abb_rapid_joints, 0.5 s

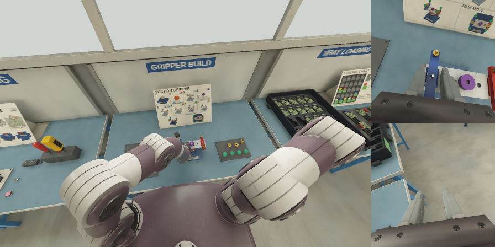R joints 68 -4 72 108 -143 39 -4, 105 -523 198, -14 -65 -75, -98 21 0, 39. L joints -45 20 85 55 68 -31 153, 439 -44 116, 67 0 -74, 1 -100 1, 31. Torso joints 906. Base. Camera 14 -13 894, 60 -9 -80, -15 -99 0
T_ROB_R: MoveAbsJ [67.7,-3.7,72.5,107.5,-142.7,38.8,-3.5], vmax, fine, tool0;
T_ROB_R: g_MoveTo 38.8;
T_ROB_L: MoveAbsJ [-45.2,20.2,84.6,55.1,68.2,-30.6,152.5], vmax, fine, tool0;
T_ROB_L: g_MoveTo 31.4;
Set_torso [906.3];
Set_base [0.0,0.0,0.0];

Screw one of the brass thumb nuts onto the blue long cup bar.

T_ROB_R: MoveAbsJ [63.5,-1.4,71.0,107.0,-139.5,36.7,-5.5], vmax, fine, tool0;
T_ROB_L: MoveAbsJ [-45.1,16.2,84.1,58.6,69.4,-30.3,151.0], vmax, fine, tool0;
T_ROB_L: g_MoveTo 32.2;
Set_base [-0.1,0.0,0.0];
